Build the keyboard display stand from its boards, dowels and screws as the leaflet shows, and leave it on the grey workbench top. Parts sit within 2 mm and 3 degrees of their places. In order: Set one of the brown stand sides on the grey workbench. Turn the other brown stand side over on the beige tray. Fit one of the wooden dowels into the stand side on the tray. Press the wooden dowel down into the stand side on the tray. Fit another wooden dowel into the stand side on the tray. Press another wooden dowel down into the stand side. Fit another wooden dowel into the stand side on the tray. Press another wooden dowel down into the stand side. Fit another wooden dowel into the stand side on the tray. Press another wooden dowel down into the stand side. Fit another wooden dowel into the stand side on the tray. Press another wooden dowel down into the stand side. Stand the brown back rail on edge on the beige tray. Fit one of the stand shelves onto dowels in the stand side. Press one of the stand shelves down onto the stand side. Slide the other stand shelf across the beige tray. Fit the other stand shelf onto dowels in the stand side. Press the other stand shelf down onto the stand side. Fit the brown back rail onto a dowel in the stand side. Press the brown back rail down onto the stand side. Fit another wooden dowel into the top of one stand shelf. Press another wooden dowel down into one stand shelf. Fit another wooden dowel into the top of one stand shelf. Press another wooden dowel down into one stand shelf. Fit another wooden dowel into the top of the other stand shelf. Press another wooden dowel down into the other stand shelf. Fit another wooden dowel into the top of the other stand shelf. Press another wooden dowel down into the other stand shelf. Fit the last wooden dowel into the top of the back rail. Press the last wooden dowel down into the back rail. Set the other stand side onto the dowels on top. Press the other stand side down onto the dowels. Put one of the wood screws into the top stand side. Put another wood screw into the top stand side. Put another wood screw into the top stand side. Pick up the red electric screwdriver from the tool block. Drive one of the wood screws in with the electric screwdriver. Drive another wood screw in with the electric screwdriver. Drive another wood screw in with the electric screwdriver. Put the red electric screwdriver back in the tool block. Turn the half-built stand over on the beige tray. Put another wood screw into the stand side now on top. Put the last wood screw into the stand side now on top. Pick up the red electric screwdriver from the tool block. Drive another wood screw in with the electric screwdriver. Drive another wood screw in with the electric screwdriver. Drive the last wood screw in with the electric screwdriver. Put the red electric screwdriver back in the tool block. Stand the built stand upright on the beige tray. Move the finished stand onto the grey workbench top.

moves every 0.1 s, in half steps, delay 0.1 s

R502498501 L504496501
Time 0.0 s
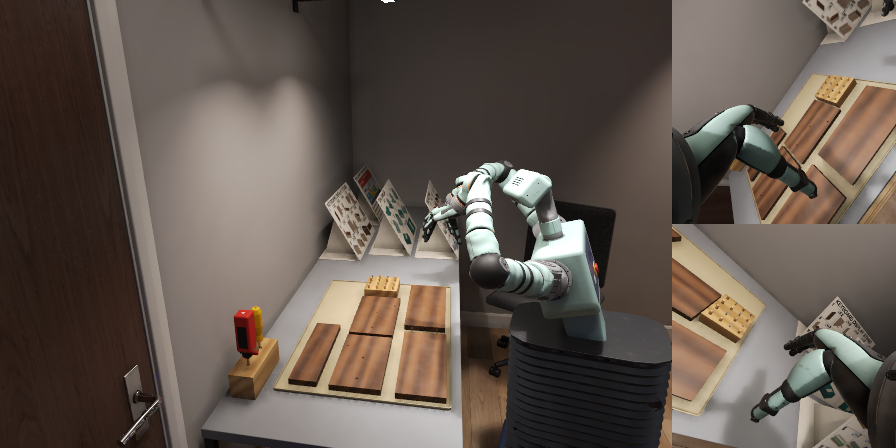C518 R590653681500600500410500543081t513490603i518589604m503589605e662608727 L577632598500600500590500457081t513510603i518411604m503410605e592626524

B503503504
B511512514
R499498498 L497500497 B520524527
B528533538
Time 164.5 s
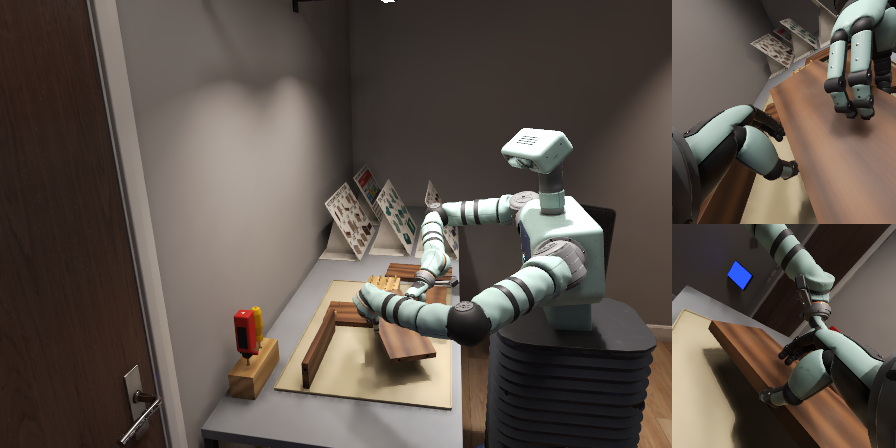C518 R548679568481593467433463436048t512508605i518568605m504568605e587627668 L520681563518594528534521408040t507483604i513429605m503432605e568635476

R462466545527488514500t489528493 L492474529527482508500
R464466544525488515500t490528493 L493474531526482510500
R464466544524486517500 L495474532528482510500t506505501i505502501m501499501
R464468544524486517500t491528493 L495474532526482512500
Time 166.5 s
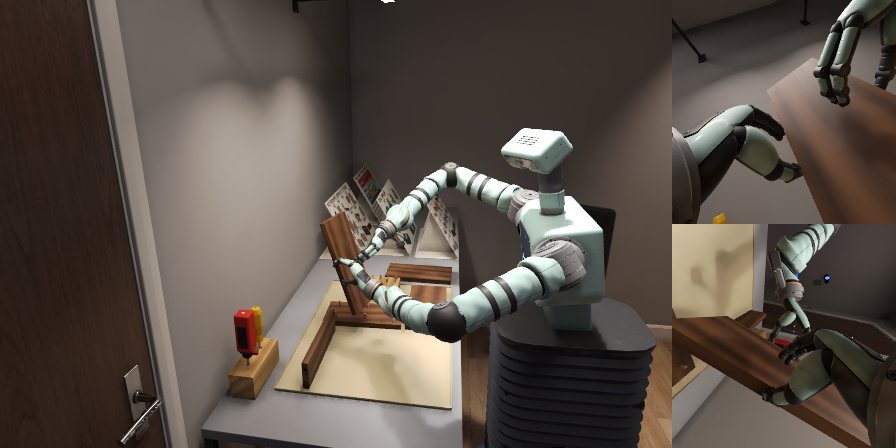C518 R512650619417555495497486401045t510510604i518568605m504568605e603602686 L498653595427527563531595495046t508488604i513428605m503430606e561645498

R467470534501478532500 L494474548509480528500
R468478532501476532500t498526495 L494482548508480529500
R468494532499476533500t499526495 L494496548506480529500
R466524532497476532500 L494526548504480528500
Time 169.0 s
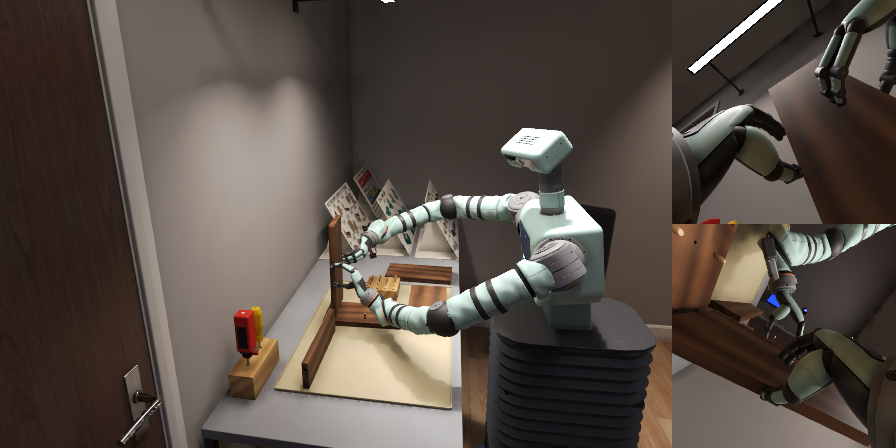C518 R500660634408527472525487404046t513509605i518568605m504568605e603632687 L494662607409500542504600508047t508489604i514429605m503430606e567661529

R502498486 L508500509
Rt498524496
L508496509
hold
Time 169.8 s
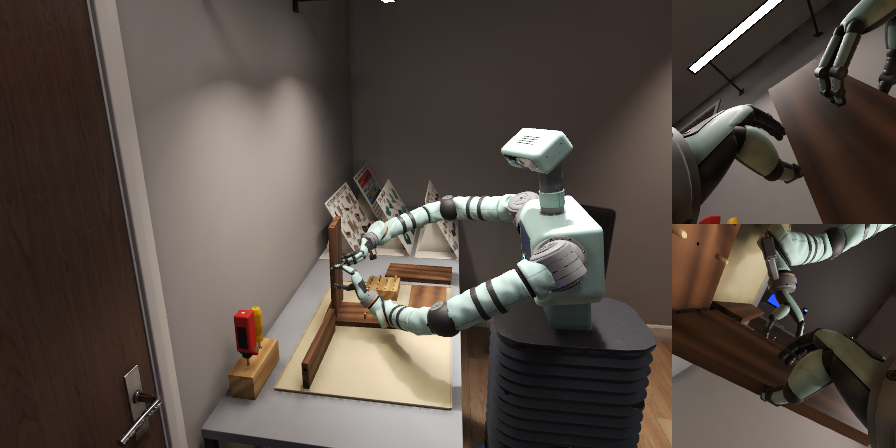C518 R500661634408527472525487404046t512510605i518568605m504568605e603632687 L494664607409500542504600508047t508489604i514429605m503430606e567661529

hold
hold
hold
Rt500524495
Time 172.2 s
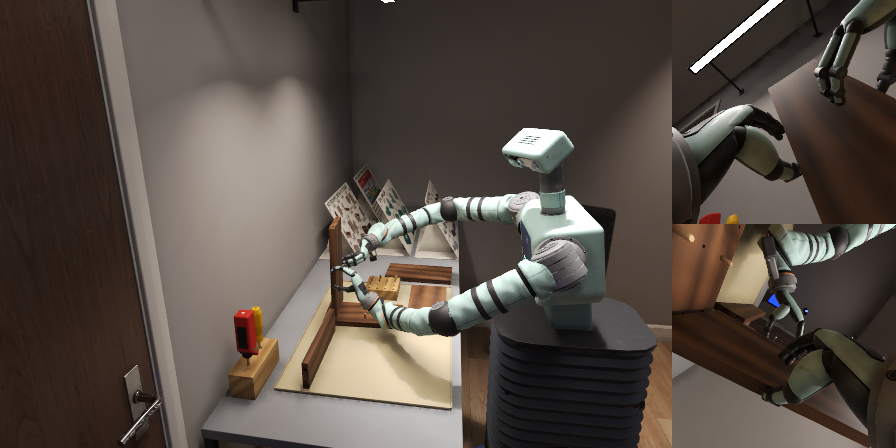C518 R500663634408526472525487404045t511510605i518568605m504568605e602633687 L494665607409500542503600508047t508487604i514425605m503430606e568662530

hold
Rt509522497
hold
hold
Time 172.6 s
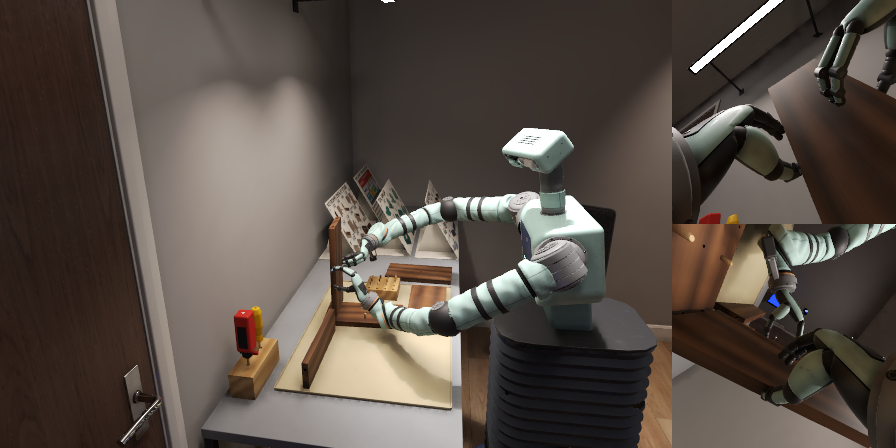C518 R500663634408526472525488404045t512510605i518568605m504568605e602633687 L494665607409500542503600508047t508487604i514425605m503430606e568662530

hold
hold
hold
hold
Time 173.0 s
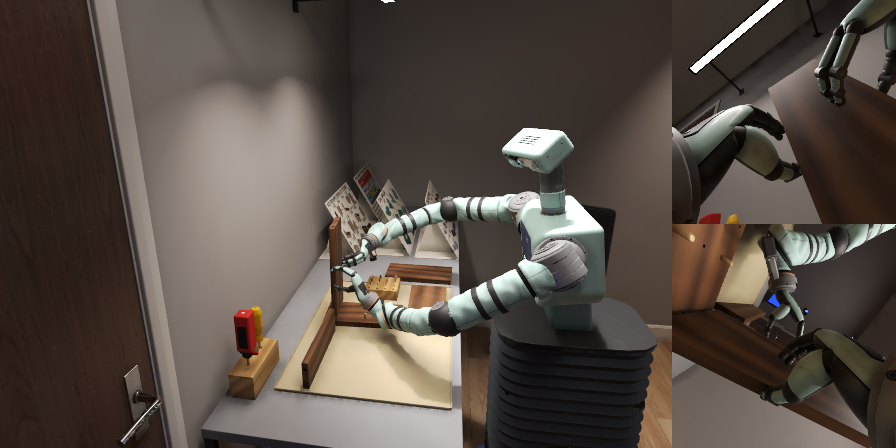C518 R500663634408526472525488404045t513510605i518568605m504568605e602633687 L494665607409500542503600508047t508487604i514425605m503430606e568662530

hold
hold
hold
Rt507522496
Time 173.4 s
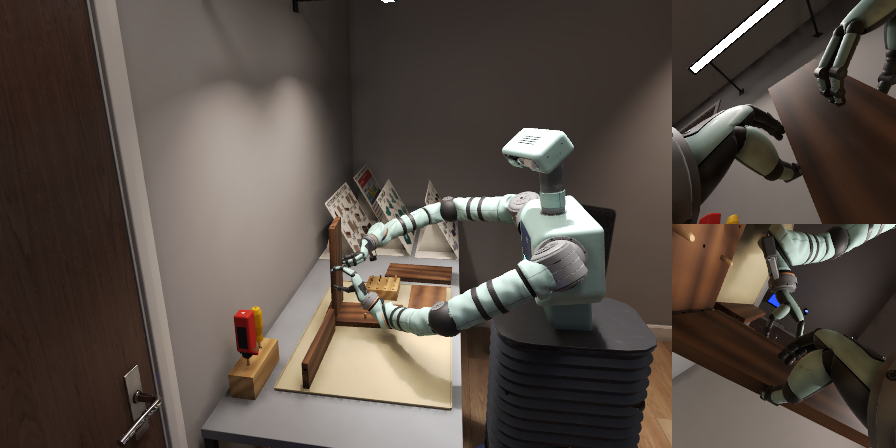C518 R500663634408526472525488404045t513510605i518568605m504568605e602633687 L494665607409500542503600508047t508487604i514425605m503430606e568662530

hold
hold
hold
hold
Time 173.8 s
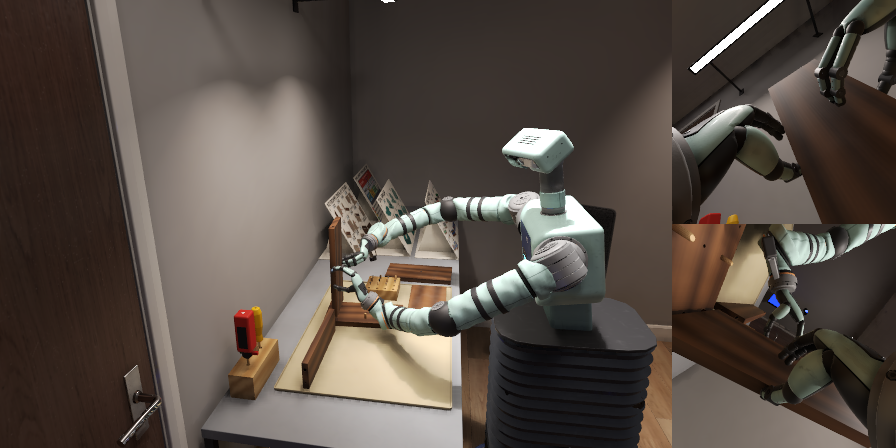C518 R500663634408526472525488404045t513510605i518568605m504568605e602633687 L494665607409500542503600508047t508487604i514425605m503430606e568662530

hold
hold
hold
hold
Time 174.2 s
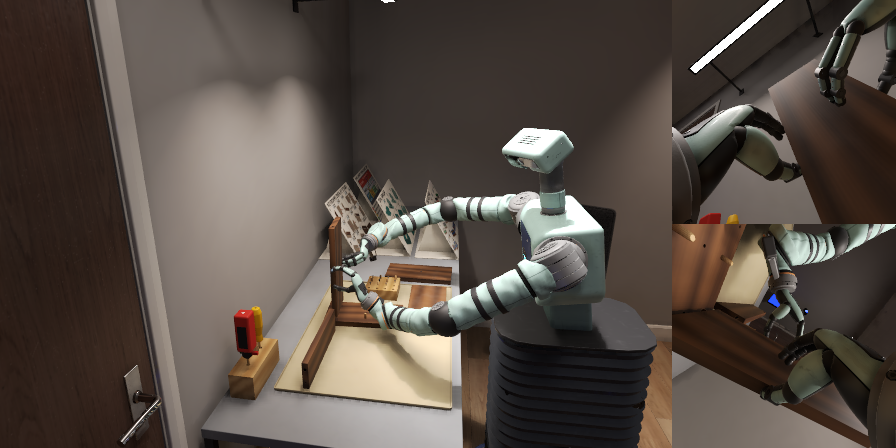C518 R500663634408526472525488404045t513510605i518568605m504568605e602633687 L494665607409500542503600508047t508487604i514425605m503430606e568662530

Rt506521496
hold
hold
R503498490t506521497 L504496501e493492502
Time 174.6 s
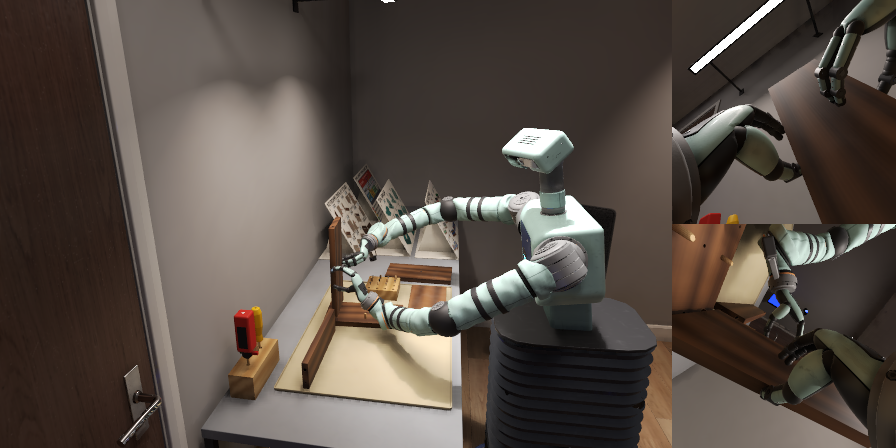C518 R500663634408526472525488404045t513510605i518568605m504568605e602633686 L494665607409500542503600508047t508487604i514425605m503430606e568662530

R504496499498496499500 L504494495
R505494506 L501492488
R507494506t504516497 L501492484t503502500
R511492505t502511497 L506492481
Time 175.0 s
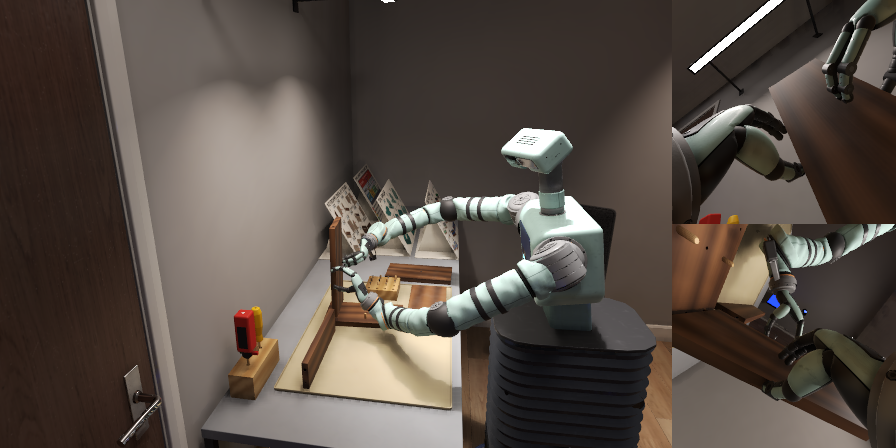C518 R501663636408526471526487404035t517520604i518568605m504568605e603633687 L494665606410500543503600507047t512489605i517429606m504430606e566661527

R517490505t500506498 L512492481
R533492501t498498500 L529492479t500502500i500499500
R546494499t496486503 L543494481
R536494498t496484503 L532494489
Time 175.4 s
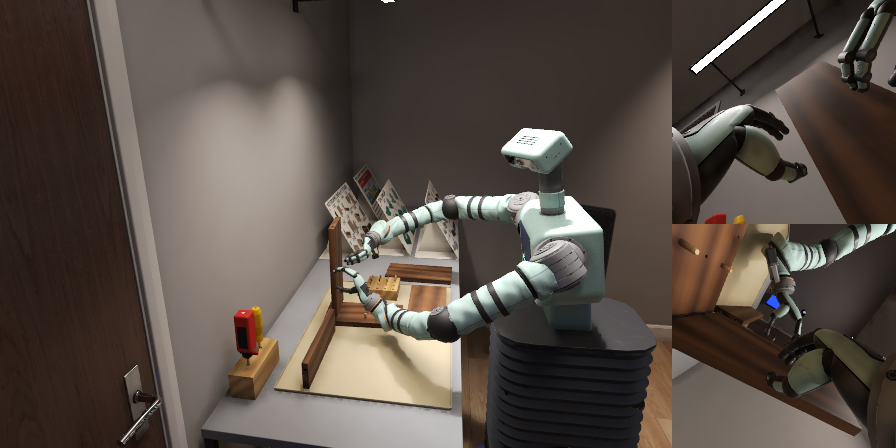C518 R506662637408526471527487405029t517526602i518568605m504568605e609632692 L498664601410500543504600507048t512491604i518430606m504430606e567663519

Rt496487501
Rt498493500
hold
hold
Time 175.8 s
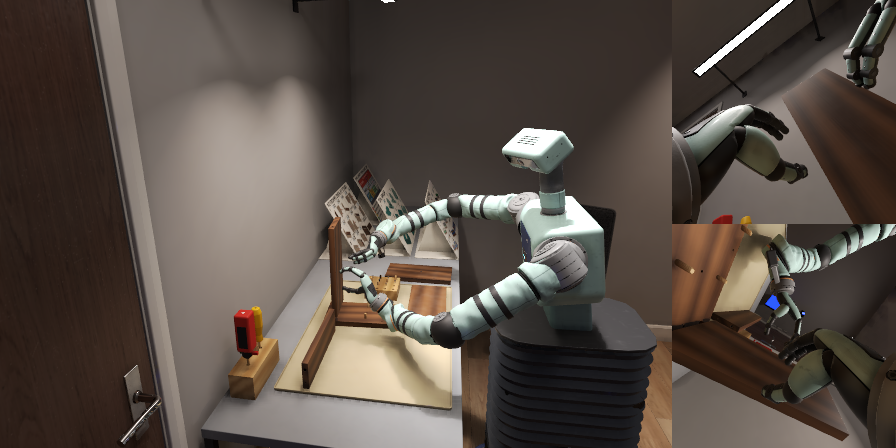C518 R509661638408526470527487405044t513511604i518568605m504568605e610632693 L501664601410500543503600507049t512492604i518429606m504430606e567663518

hold
R505496497 L504496495
R504496495
hold
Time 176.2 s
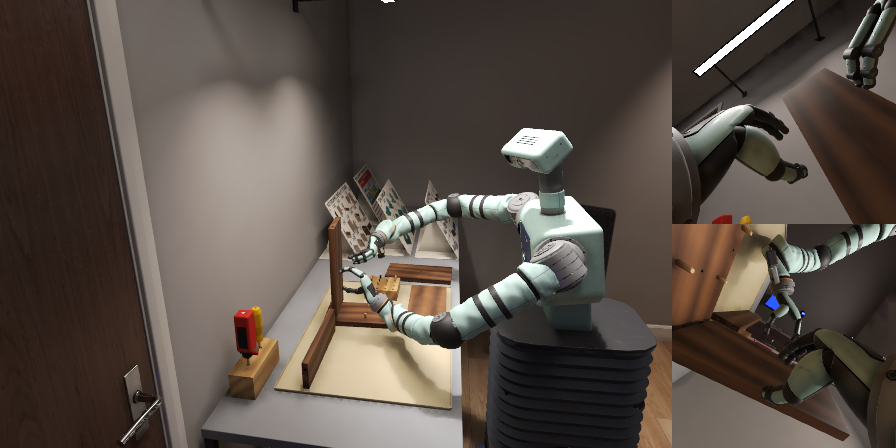C518 R509661637408526470527487405045t513511604i518568605m504568605e610632693 L501664601410500543503600507049t512492604i518429606m504430606e567663518

hold
hold
R505490491492508493500t500498500i500502500m500502500 L500506485495514494500t500501500i500499500m500499500
R509480484485516485500i500503500 L497514474489526488500t500502500i500498500m500498500
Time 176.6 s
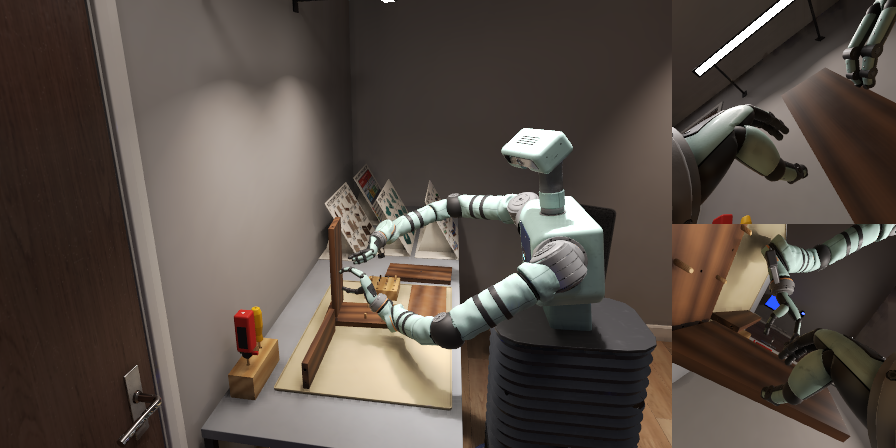C518 R509661637408527472524483404045t513510604i518568605m504568605e610632693 L501665600412502547505600505050t512492604i518429606m504430606e566662515

R509474482484520485500t500497500i500503500m500503500 L494516469487530488500
R507472483482520484500 L494514469487532488500t501503500i500498500m500497500e480456453
R507470483482520484500t500496500i500503500m500503500 L493512473487532486500e481450459
R506468487484520485500t500498500i500502500 L489510474490530485500t500503500i500498500m500497500
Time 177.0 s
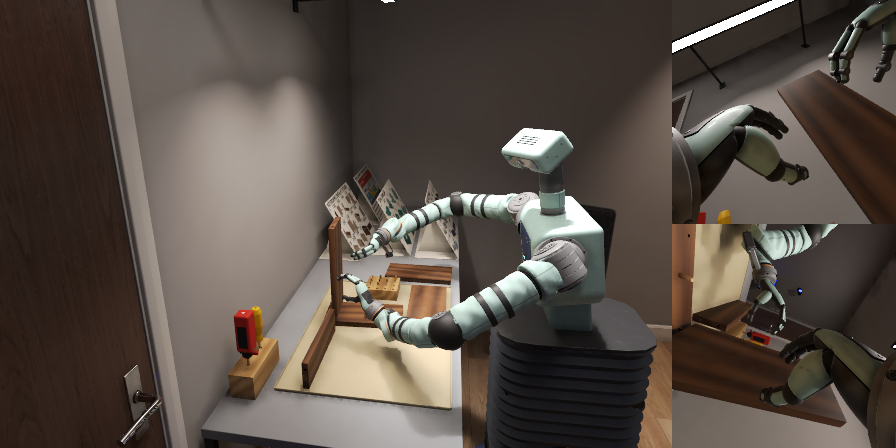C518 R510656634408535481509470405050t513508604i518571605m504571605e612631695 L500669595424514563514599495054t513494605i518427606m504427606e564656506

R507464490484520485500t500496500i500504500m500504500 L486506475490530485500
R508460488482520484500t500498500i500502500m500502500 L486502475490530485500t500503500i500497500m500497500
R505460489482520484500t500496500i500504500m500504500 L484496477490530485500t500502500
R505458491484518483500i500502500m500502500 L481488480490530483500t500503500i500497500m500497500
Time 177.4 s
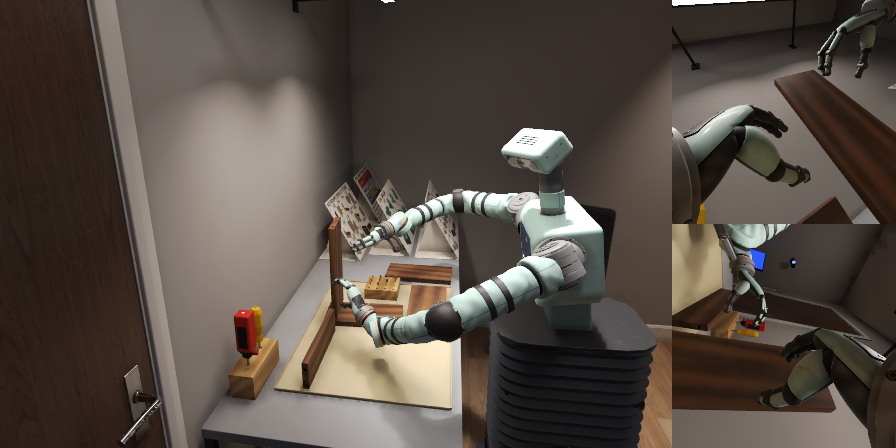C518 R511648632412546491487456411058t513504605i518575605m504575605e614627696 L496671590445529578523595481060t513497605i518424606m504424606e560643498

R504456493484518483500t500495500i500504500m500504500 L474480482492530479500
R504456493482520482500t500497500m500502500 L467468484492526477500t500503500i500497500m500497500
R502454494482520482500t500496500i500505500m500505500 L460448493490522476500t500504500i500496500m500496500
R501452496484518483500i500503500m500503500 L456428500491518474500
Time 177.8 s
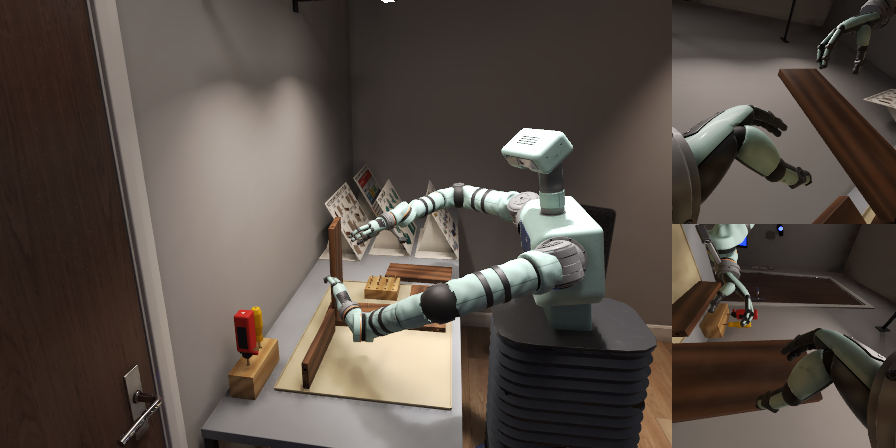C518 R512639630418557497467448421067t513500605i518579605m504579605e613621696 L489665587468542585534589469067t513500605i518421606m504421606e556630501

R501454498485518481500t500496500i500504500m500505500 L455414510490506476500t500505500i500495500m500495500e488422536
R499454498485520481500m500503500 L460406522487496480500t500503500i500497500m500497500
R496454499485520481500t500496500i500504500m500504500 L468404530484488483500t500505499i500495499m500495499
R494454500485518481500 L475404536481482486500i500497499
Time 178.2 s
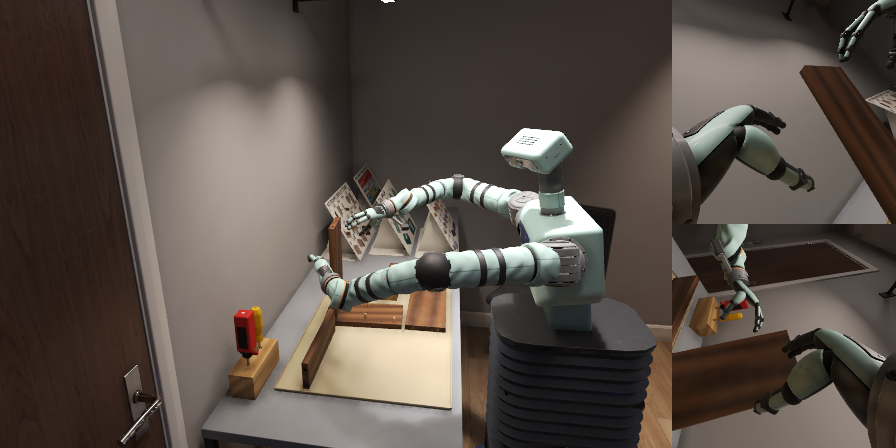C518 R511630630427569500449446434076t513495605i518584605m504583605e611611694 L480646591475554580548579462077t512505604i518416606m504416606e555613507

R489458501485518481500t500496499i500504499m500505500 L484410539479480488500t500505499i500495499m500495500
R487462502485518481500i500502500m500503500 L492420541476478489500m500496500
R484466504485518479500t500496499i500503499m500504500 L500432542471478492500
R482470505485516479500 L509442540471478492500
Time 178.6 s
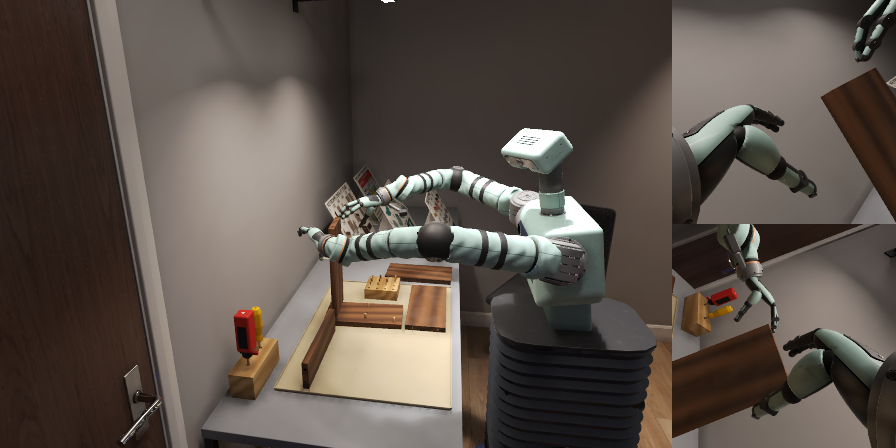C518 R508623631439579501432448448081t513491604i518588605m504588605e607603690 L477629600469570565560567456081t512510603i518411604m504411605e557597514

R477476506487516480500 L518456539471480492500
R473480507487518480500 L524468538469484491500
R471488506486516477500e470478466 L531476536467486491500
R467494507486516477500 L534484535468486489500
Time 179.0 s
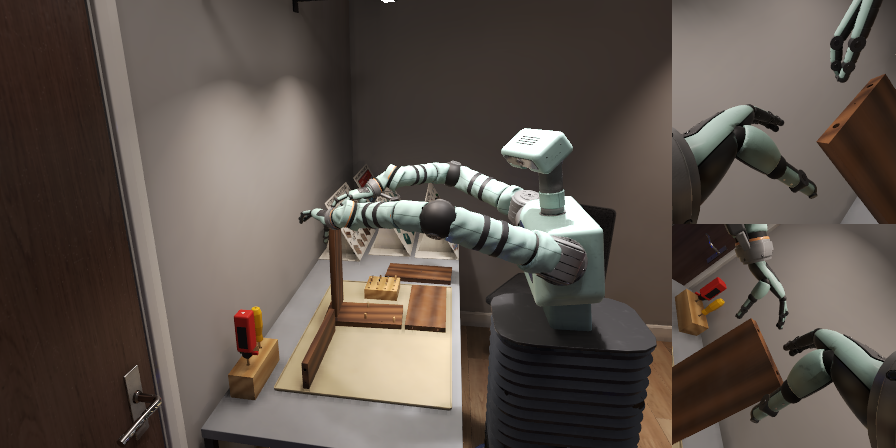C518 R503620633452588499420455461081t513489603i518588605m503589605e604599686 L480623607468583546570553452081t512510603i518411604m504410605e559590520

R462502510486516477500 L537492531468488487500
R460514507487514480500 L540504528468490487500
R468526503492510485500 L532516520476494491500
R480538503495506490500 L522530511485496494500
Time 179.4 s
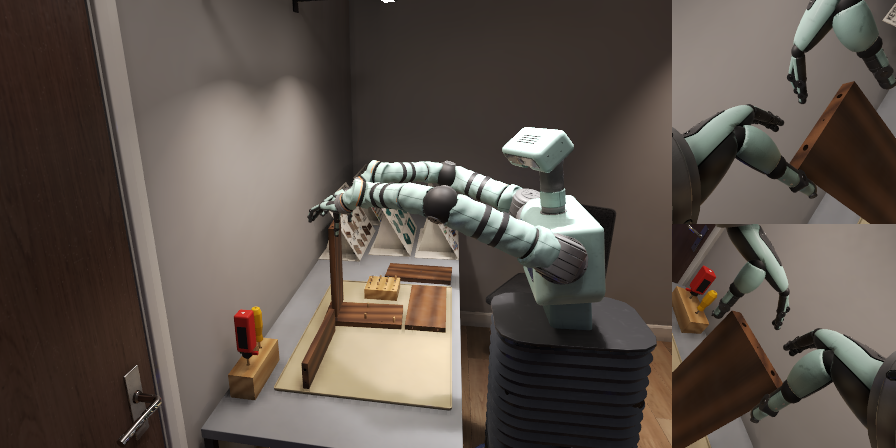C518 R494623635468595493409468475081t513489603i518588605m503589605e595598676 L488624613474594520578533448081t512510603i518411604m504410605e563584533

R492544500 L513540504
R501544498 L506544500498500499500e497516512
R505528497500500500500 L505528497e497512510
hold
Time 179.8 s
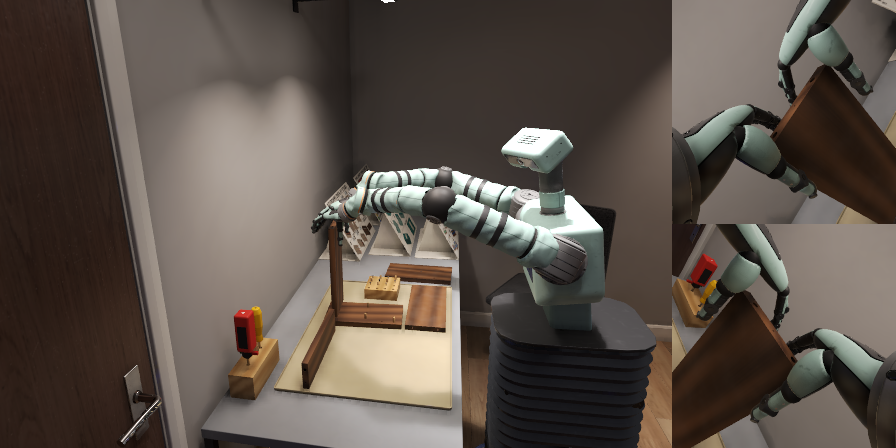C518 R493632635470595492408469477081t513489603i518588605m503589605e594602676 L489632614475595517579530447081t512510603i518411604m504410605e563586535

hold
hold
L503498497
hold
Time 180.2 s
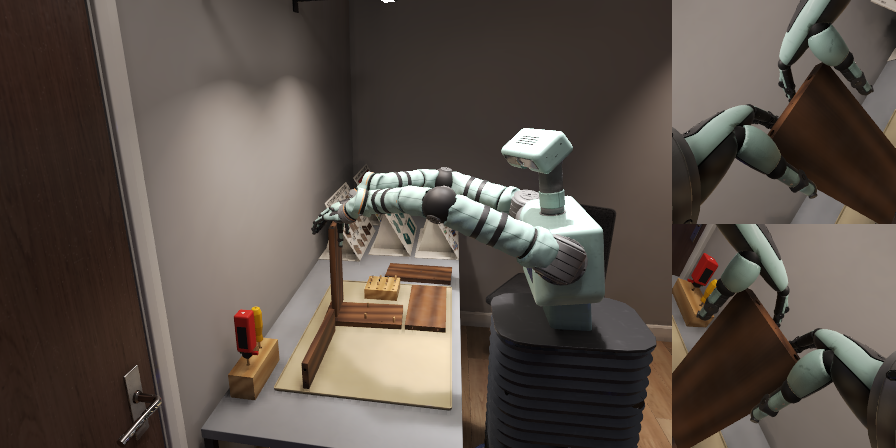C518 R493632635470595492408469477081t513489603i518588605m503589605e594603676 L489632614475595517579530447081t512510603i518411604m504410605e563586536

R501498498
R501498498
R502498499
hold
hold
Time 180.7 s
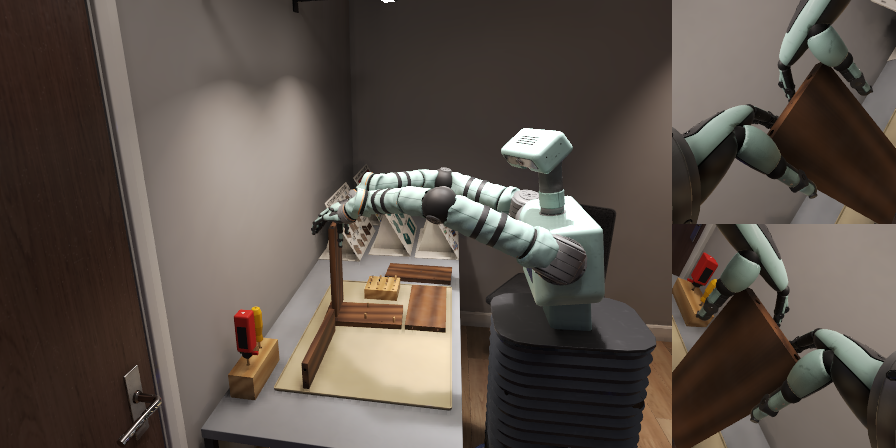C518 R492633635470595492408469477081t513489603i518588605m503589605e594603676 L489633614475595517579530447081t512510603i518411604m504410605e563586536

R505514497 L507514498
R505528497 L509530498499500502500
R503528497e498512499 L507530498
R502522499e495508496 L503522497
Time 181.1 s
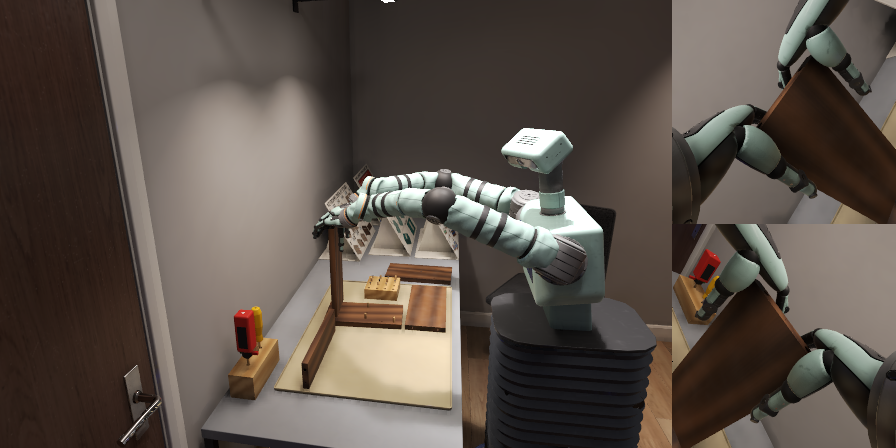C518 R493637635470595492408469477081t513489603i518588605m503589605e594605677 L489637614474595517579531447081t512510603i518411604m504410605e563586536

R502518499 L503520497
R502520499502500501500 L503522497
R498526499 L498528499500500500500
R494530500 L496532501
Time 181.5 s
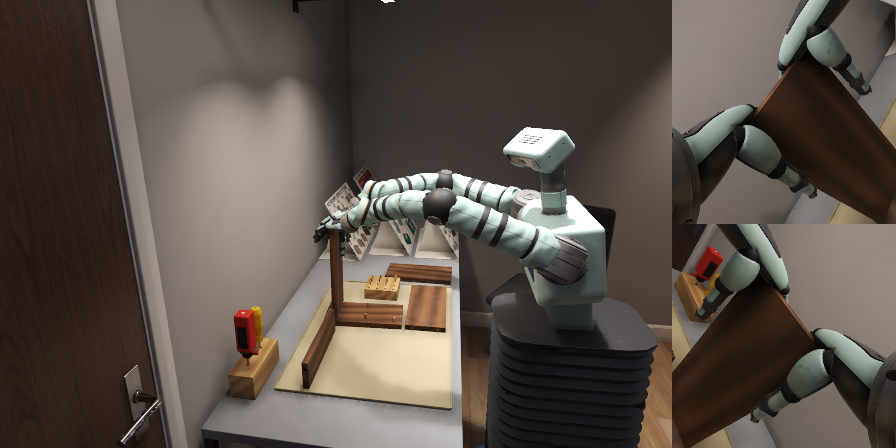C518 R493640635470595493408469477081t513489603i518588605m503589605e594606677 L490640614474595518579532447081t512510603i518411604m504410605e563588537

R492530500i500502499 L494532500
R493530502 L492532500
R493532502i499503499 L491534502
R491534502 L491536502
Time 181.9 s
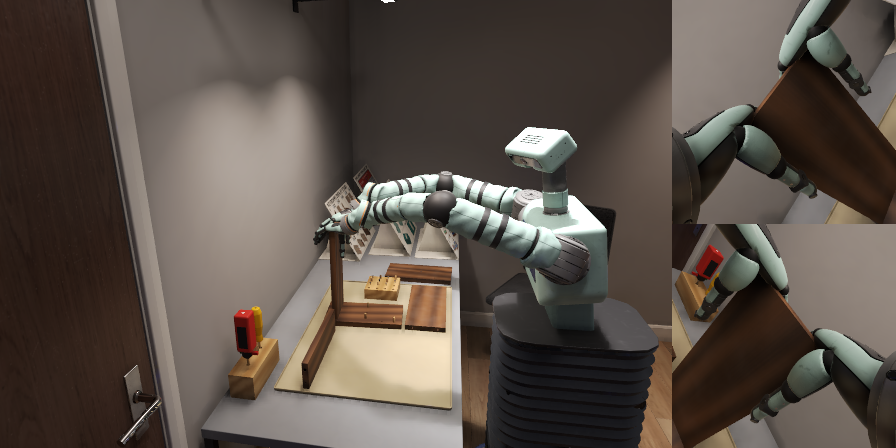C518 R493641635470595492408469477081t513489603i518587605m503589605e593607676 L490641614474595518579531447081t512510603i518411604m504410605e562589537

L489536501
R491532502i500502499
hold
hold
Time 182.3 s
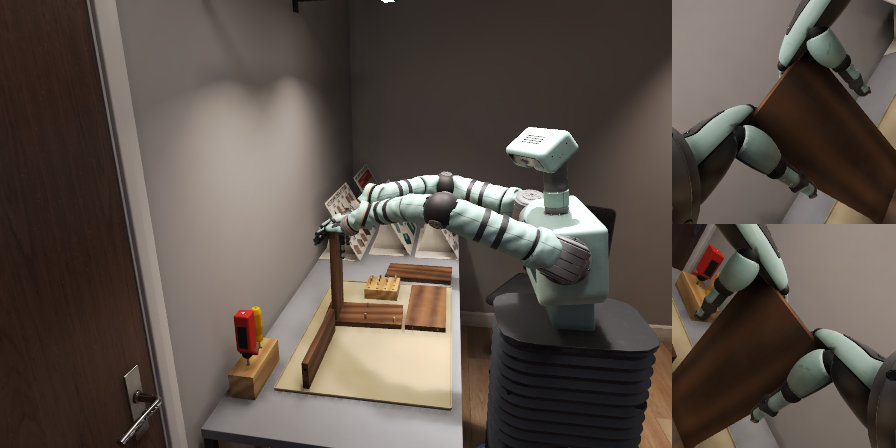C518 R493642635470595492408469477081t513489603i517589604m503589605e593608676 L490642614474595518579531447081t512510603i518411604m504410605e562590537

hold
R491532504i501503499 Li499501500
hold
hold
hold
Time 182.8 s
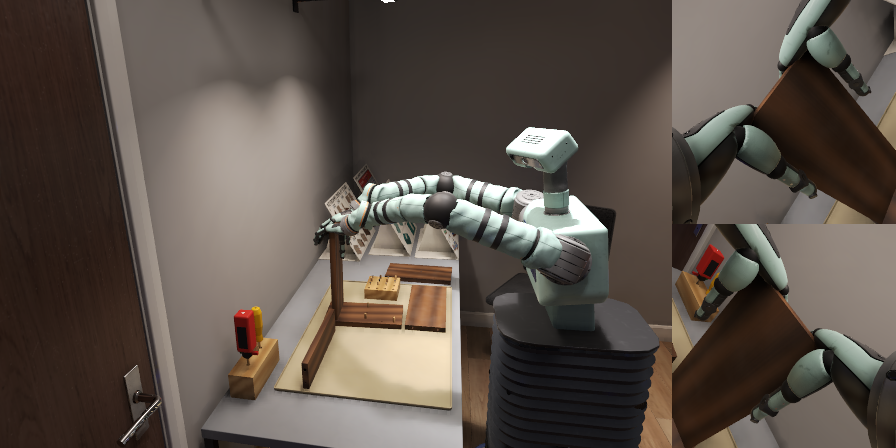C518 R493642635470595492408469477081t513489603i518591603m503589605e593608676 L490642614474595518579531447081t512510603i517412604m504410605e562590537

hold
Li501499499
Ri500499500 Li501500499
Li501501500
Ri500499500 Li500503501
Li500504502
L489532501i500506502
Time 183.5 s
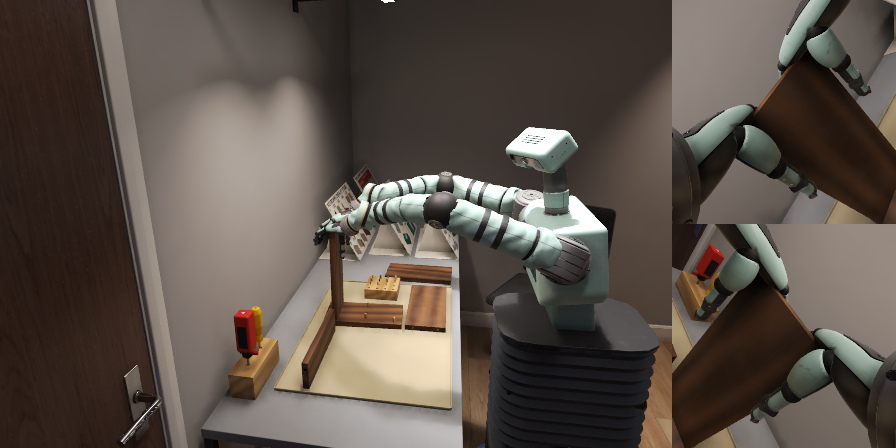C518 R493642635470595492408469477081t513489603i518590604m503589605e593608676 L490642614474595518579531447081t512510603i518413604m504410605e562590537

Ri500499501 Li500506502
Li500505501
Li500504501
hold
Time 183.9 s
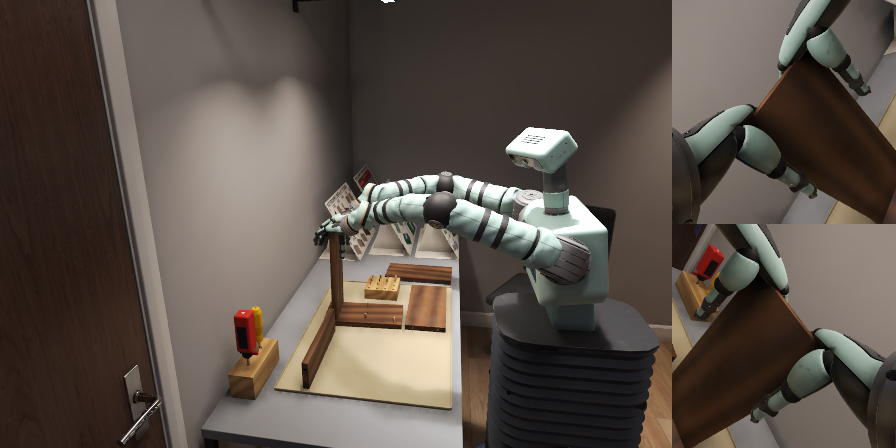C518 R493642635469595492408469477081t513489603i518589604m503589605e593608676 L490642614474595518579531447081t512510603i518421606m504410605e562590537

hold
R491532502 L491526502
R491534502 L493522502i499500500
L493516502
R491534502 L496512501i500499499
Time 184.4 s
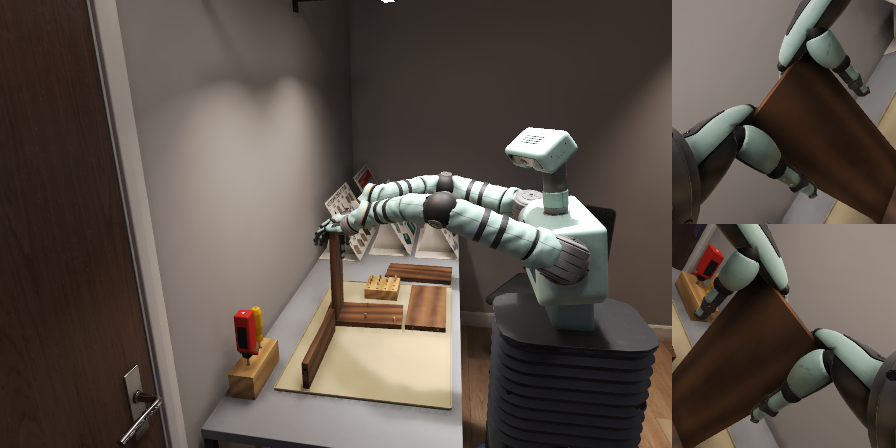C518 R493642635469595492408468477081t513489603i518589604m503589605e593608676 L490642614475595517579531447081t512510603i517421607m504410605e562590537

L496506501
Ri500501500 L498502501i500499500
Li500499500
Li500501500
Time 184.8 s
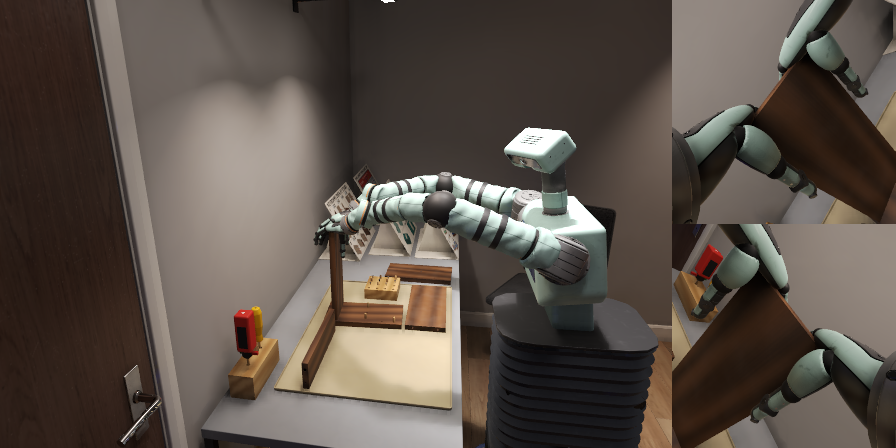C518 R492642635469595492408468477081t513489603i518589604m503589605e593608676 L490641614475595517579530447081t512510603i517419606m504410605e562589537

hold
hold
Li501501501
Li501502501
hold
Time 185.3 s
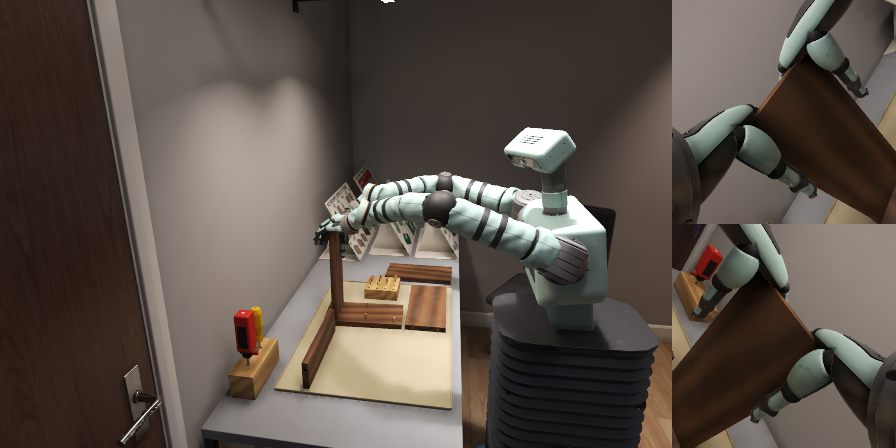C518 R493642635469595492408468477081t513489603i518588605m503589605e593608676 L490641614475595517579531447081t512510603i518420606m504410605e562589537

Ri500502499
hold
Li500501500
hold
Ri500504499
Li499500500
R496530501 L496510501
R498526501 L494514500e504500509
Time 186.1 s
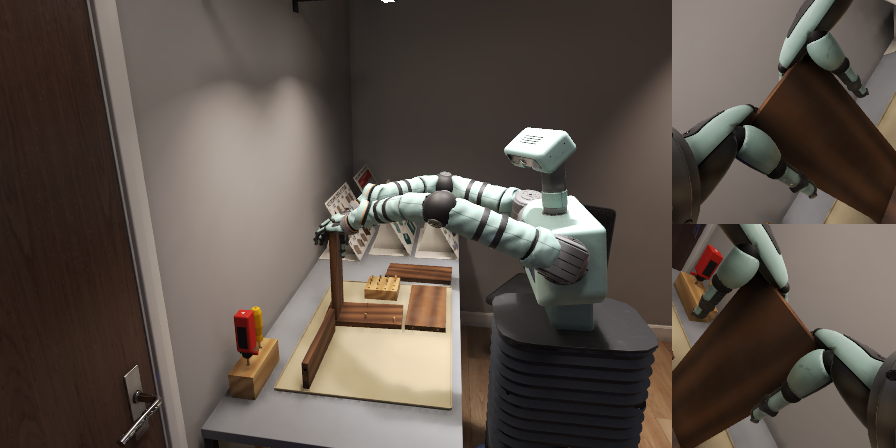C518 R493642635469595492408468477081t513489603i518590604m503589605e593607676 L490641614475595517579531447081t512510603i517421606m504410605e562589537

R498522499i500499500 L494518500499500502500e503502511
R498518499 L494522500
R498514499i500499501 L494526500
R498508499 L492530500i501501500
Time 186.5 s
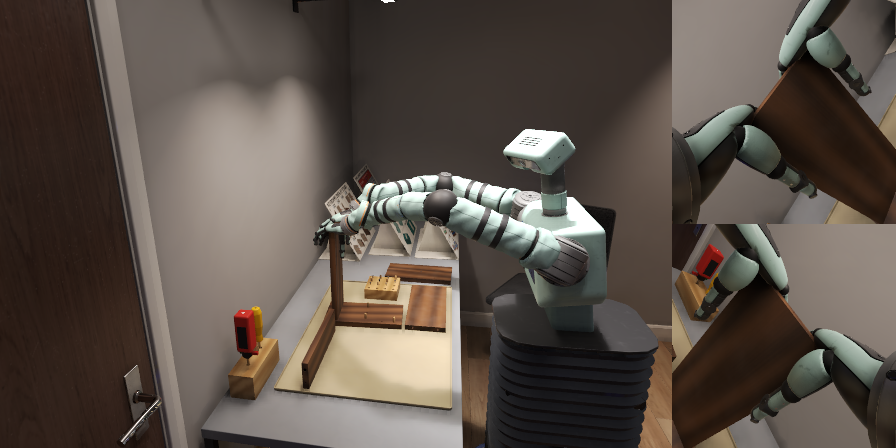C518 R493642635470595492408469477081t513489603i518590604m503589605e593608677 L490642614474595518579532448081t512510603i517421606m504410605e563588538

R498504499 L494530500
R498502499i500499500 L494530500
R498502499
R498502499
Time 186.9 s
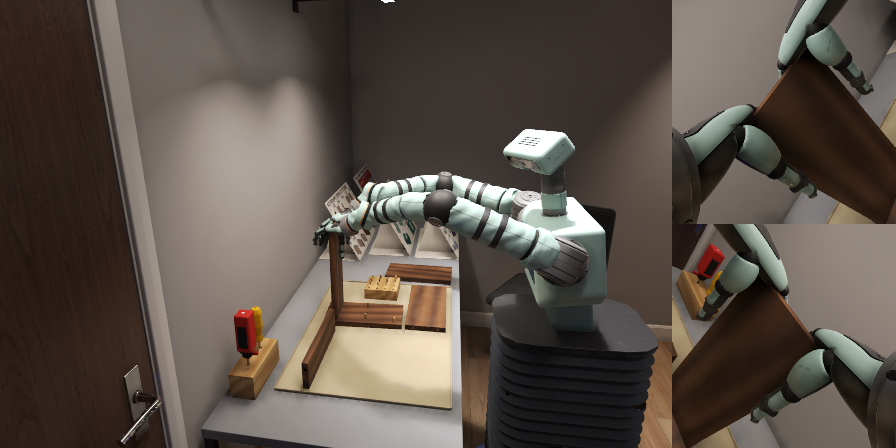C518 R493641635470595493408469477081t513489603i518589604m503589605e593607677 L489642614473595518579532448081t512510603i518422606m504410605e563589538

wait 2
L496532501
Ri500499500
Ri500497501 Li499500500
Ri500496501
Ri500496501
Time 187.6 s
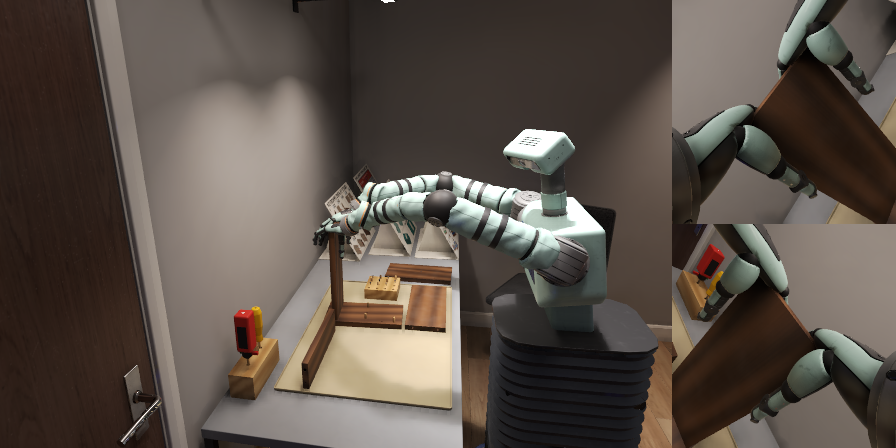C518 R493641635470595493408469477081t513489603i518587604m503589605e593607677 L490642614473595518579532448081t512510603i517422606m504410605e563589538

Ri500496501
Ri500496501
Ri500496501
Ri500496501
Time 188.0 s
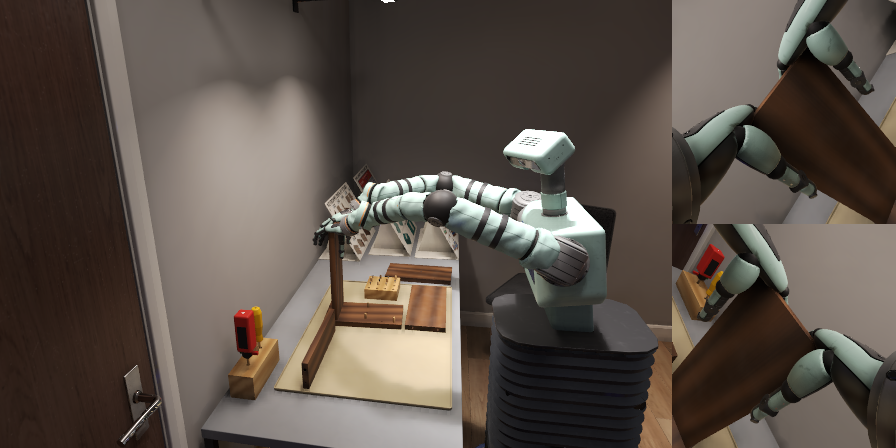C518 R493641635470595493408469477081t513489603i518583605m503589605e593607677 L490642614473595518579532448081t512510603i517421606m504410605e563589538

Ri500496501 Li501501500
hold
hold
hold
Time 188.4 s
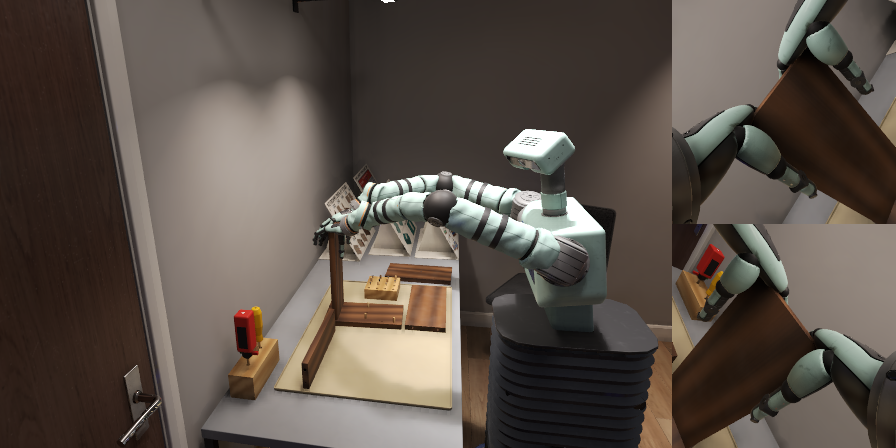C518 R493641635470595493408469477081t513489603i517579606m503589605e593607677 L490642614473595518579532448081t512510603i518422606m504410605e563589538

hold
hold
hold
Ri499500500
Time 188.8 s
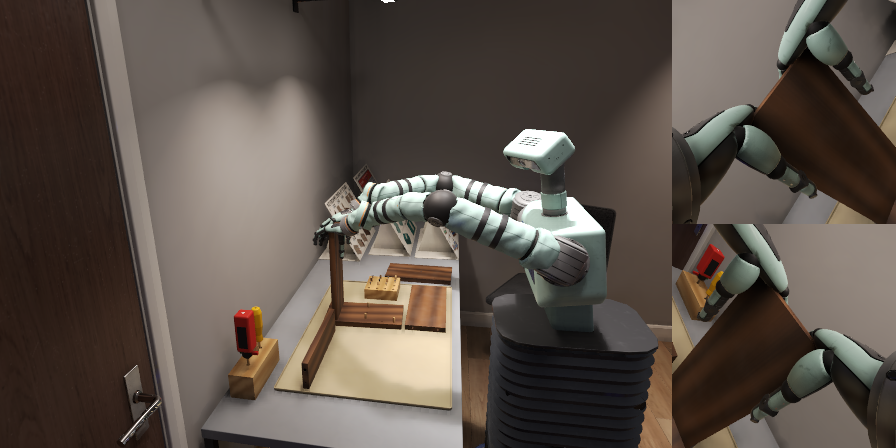C518 R493641635470595493408469477081t513489603i517578606m503589605e593607677 L490642614473595518579532448081t512510603i518422606m504410605e563589538

hold
R496504499500498500500
Li499501501
Ri501500500
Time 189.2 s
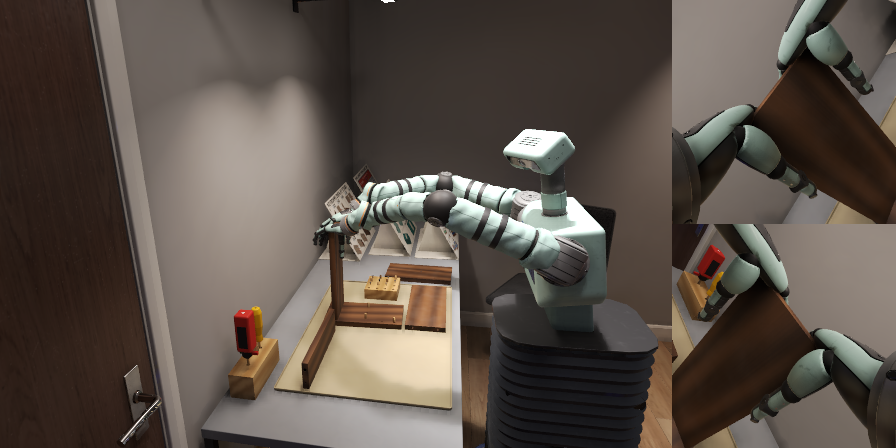C518 R493641635470595492408469476081t513489603i517579606m503589605e593607677 L490642614473595518579532448081t512510603i518422606m504410605e563589538

Ri501501500
hold
Li500499499
Li500498499
